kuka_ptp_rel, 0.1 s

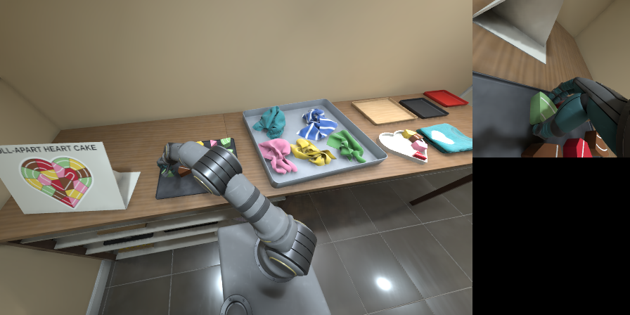R joints -48 47 -12 82 45 21 -48, 484 395 38, 0 -1 -100, 61 79 0, 53, tips 13 7 104, 18 72 106, 4 72 105. Torso joints 562. Base. Head -10 52. Camera 14 147 677, 61 -11 -79, -17 -98 0

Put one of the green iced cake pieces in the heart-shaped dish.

GRIP(50.0)
SET_thumb({thumb_x -0.1, thumb_y 3.6, thumb_z 0.0})
SET_index({index_x 0.0, index_y -2.1, index_z 0.0})
SET_middle({middle_x 0.0, middle_y -2.1, middle_z 0.0})
